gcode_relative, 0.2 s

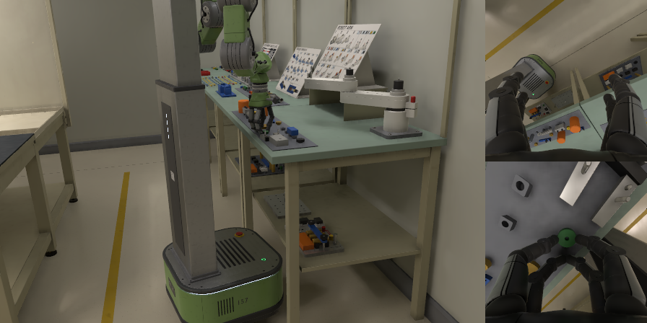R 176 -76 800, 0 0 -100, -91 -42 0, 23, tips 19 -18 146, 18 21 146, -18 5 146, -18 -5 145. L 21 539 989, 0 0 -100, 68 73 0, 126, tips 18 74 147, 18 -74 147, -18 -74 147, -18 74 147. Base. Camera -547 -1557 1196, 38 88 -30, 91 -41 -4

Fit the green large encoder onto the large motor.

T1 G91 G1 X-0.6 Y-0.3 Z6.0 A0.0 B0.0 C0.0 S8.5
